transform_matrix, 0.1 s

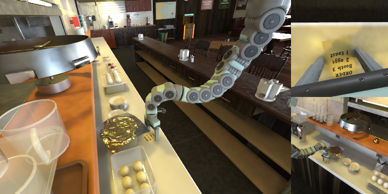R 628 -118 1012, 0 0 -100, -22 98 0, 82. Base. Camera 855 525 1713, -25 -82 -51, -94 32 -6
matrix: -0.975 -0.222 0.000 0.628 -0.222 0.975 0.001 -0.118 0.000 0.001 -1.000 1.012; gripper: 0.082
base: 0.000 0.000 0.000

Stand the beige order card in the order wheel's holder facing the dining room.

matrix: -0.975 -0.222 0.001 0.628 -0.222 0.975 0.002 -0.117 -0.002 0.001 -1.000 1.012; gripper: 0.061
